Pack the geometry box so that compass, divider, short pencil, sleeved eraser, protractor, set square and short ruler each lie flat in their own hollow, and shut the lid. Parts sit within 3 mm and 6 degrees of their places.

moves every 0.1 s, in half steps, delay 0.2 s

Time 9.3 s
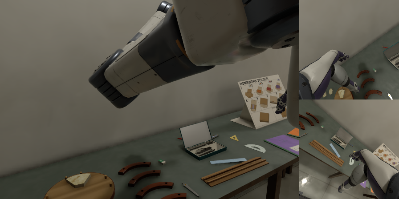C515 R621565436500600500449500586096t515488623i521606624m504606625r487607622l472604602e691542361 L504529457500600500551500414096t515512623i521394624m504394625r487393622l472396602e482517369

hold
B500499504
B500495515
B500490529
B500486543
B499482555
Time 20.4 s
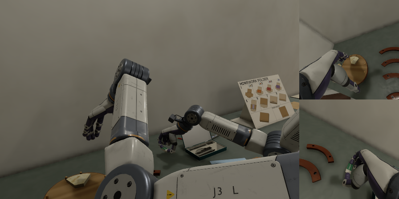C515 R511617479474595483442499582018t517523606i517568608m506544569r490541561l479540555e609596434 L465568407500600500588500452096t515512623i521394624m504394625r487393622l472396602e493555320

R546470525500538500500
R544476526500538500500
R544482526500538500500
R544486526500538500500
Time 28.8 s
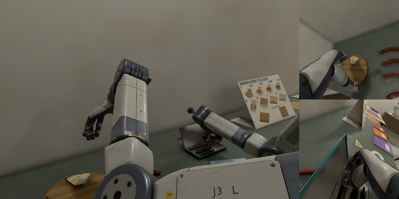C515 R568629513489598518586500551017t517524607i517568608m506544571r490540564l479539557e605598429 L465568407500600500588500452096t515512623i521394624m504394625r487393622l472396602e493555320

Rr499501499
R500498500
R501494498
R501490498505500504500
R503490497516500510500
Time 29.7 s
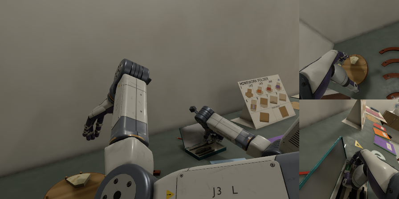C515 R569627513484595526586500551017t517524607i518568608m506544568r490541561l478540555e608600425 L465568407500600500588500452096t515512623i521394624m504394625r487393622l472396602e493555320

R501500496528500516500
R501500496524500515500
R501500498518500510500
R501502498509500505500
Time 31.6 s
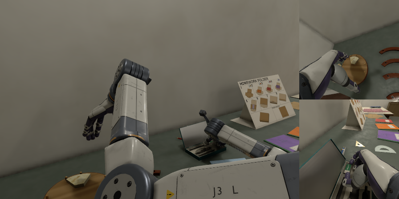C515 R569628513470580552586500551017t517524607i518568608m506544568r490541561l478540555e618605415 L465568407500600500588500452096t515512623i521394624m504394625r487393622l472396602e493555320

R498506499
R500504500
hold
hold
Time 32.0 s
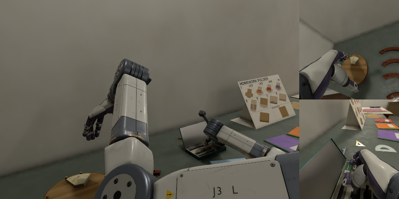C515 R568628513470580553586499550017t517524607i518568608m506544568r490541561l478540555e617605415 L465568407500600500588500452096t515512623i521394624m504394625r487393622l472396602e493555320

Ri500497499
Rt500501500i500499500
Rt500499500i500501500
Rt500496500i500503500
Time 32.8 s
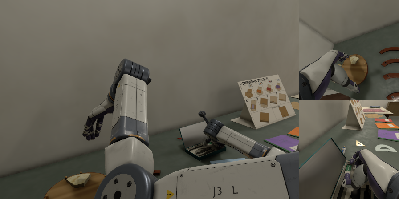C515 R568629513470580552586499550022t517521607i517571608m506544568r490541561l478540555e617605415 L465568407500600500588500452096t515512623i521394624m504394625r487393622l472396602e493555320

Rm500500503r500500502
R500494500m500500501
R500488500l501499501
R500480500m500500501r500500501
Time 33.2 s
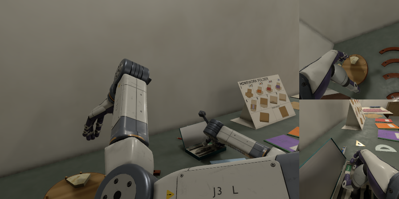C515 R568628513470580553586499550024t516520607i517573608m506543571r490541563l478540557e617605415 L465568407500600500588500452096t515512623i521394624m504394625r487393622l472396602e493555320

R501478498r500500501
R500484500t500501500m500500502r500500502l500500501
R500492500l500500501
Rl500500501
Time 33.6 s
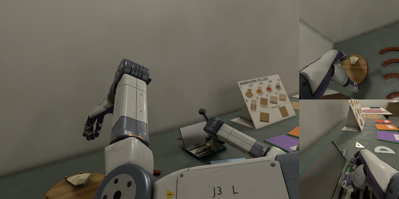C515 R568625513470580553586499550024t516520607i516574607m506543573r490541565l479539558e617605415 L465568407500600500588500452096t515512623i521394624m504394625r487393622l472396602e493555320

hold
hold
R499480497498488499500t499491506i499509508
R498462495495478496500t499490508e529496514
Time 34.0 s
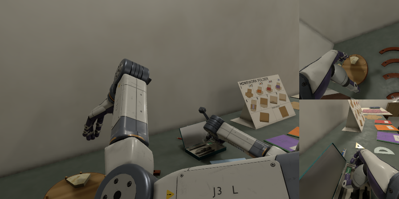C515 R568624513470580553586499550023t516520607i516574607m506543574r490541566l478539559e616605416 L465568407500600500588500452096t515512623i521394624m504394625r487393622l472396602e493555320

R499458496495470496500t499491506i499508506
R499468496493464495500t499496503
R498476495493462495500
R496480494494460494500
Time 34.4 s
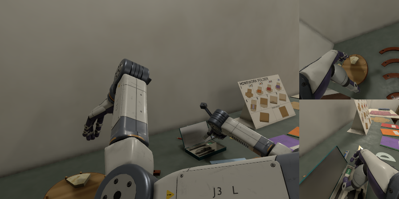C515 R568618512464582545578499563038t515511614i515583616m506543574r490541566l478539559e621604418 L465568407500600500588500452096t515512623i521394624m504394625r487393622l472396602e493555320

R494484494494460494500
R494486492496460494500
R496488492496460492500e549482523
R496488494496460492500e550478528
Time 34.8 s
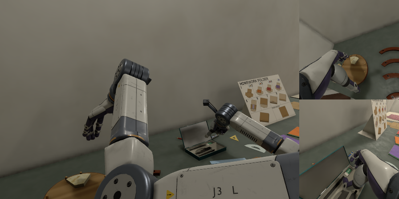C515 R567614510457585530557500582039t515510615i515583616m506543574r490541566l478539559e629603421 L465568407500600500588500452096t515512623i521394624m504394625r487393622l472396602e493555320

R496490494496460492500
R496492494496460492500
R496492494496460492500
R496492494496460492500
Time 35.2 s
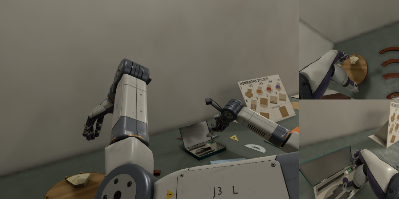C515 R566612508456588516532499595039t515510615i515583616m506543574r490541566l478539559e639599426 L465568407500600500588500452096t515512623i521394624m504394625r487393622l472396602e493555320

R496494494499460491500
R496494494501460492500
R496496494501462492500
R495494496501462492500
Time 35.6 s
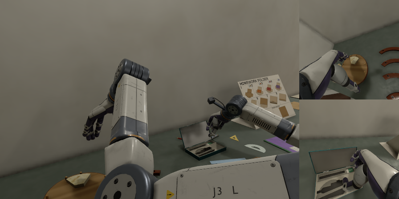C515 R565611506459591502505499600039t515510615i515583616m506543574r490541566l478539559e646594431 L465568407500600500588500452096t515512623i521394624m504394625r487393622l472396602e493555320

R495496496501460492500
R495496496501460492500
R496496494501460492500
R494496494503460492500
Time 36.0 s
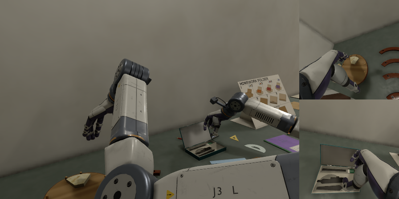C515 R564610505465593492477499597039t515510615i515583616m506543574r490541566l478539559e651587437 L465568407500600500588500452096t515512623i521394624m504394625r487393622l472396602e493555320

R494498492503460492500
R494500492505462493500
R494500492505462493500
R494498494505460493500
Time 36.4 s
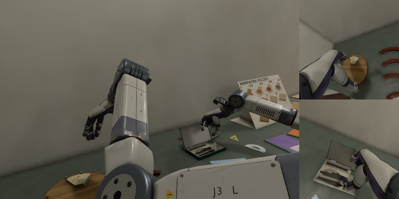C515 R563610503474595485451500587039t515510615i515583616m506543574r490541566l478539559e655581442 L465568407500600500588500452096t515512623i521394624m504394625r487393622l472396602e493555320

R494498494506460494500
R496500494506460494500
R496500494506460494500
R494498494506460494500
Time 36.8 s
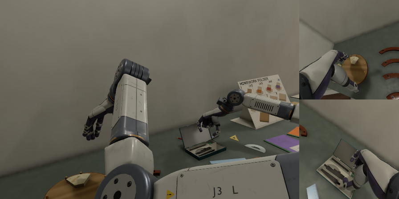C515 R562610502483597483429500570039t515510615i515583616m506543574r490541566l478539559e656575447 L465568407500600500588500452096t515512623i521394624m504394625r487393622l472396602e493555320

R494500492508462496500
R494502492508460496500
R494504494508460496500
R494502494508460496500
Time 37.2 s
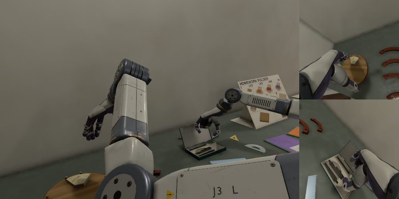C515 R561610500491598485412500548039t515510615i515583616m506543574r490541566l478539559e655571451 L465568407500600500588500452096t515512623i521394624m504394625r487393622l472396602e493555320

R494504494507462498500
R494506494509460499500
R494508492509460499500
R494508492509460499500
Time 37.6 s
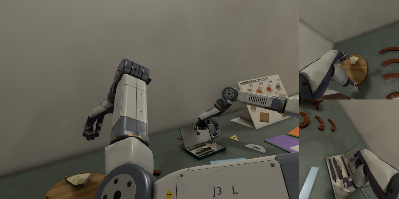C515 R560610499497599489403500522039t515510615i515583616m506543574r490541566l478539559e652569454 L465568407500600500588500452096t515512623i521394624m504394625r487393622l472396602e493555320

R494508492509460499500
R494508492508460501500
R495508490508460501500
R495510490508462501500
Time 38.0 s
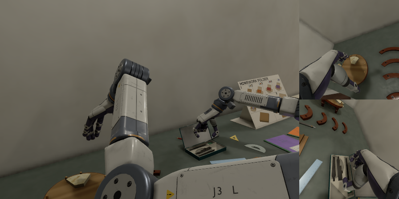C515 R559612498500600495400500494039t515510615i515583616m506543574r490541566l478539559e648569456 L465568407500600500588500452096t515512623i521394624m504394625r487393622l472396602e493555320

R493512489508462503500
R493516489508462503500
R495518490508462503500
R496522492507464505500
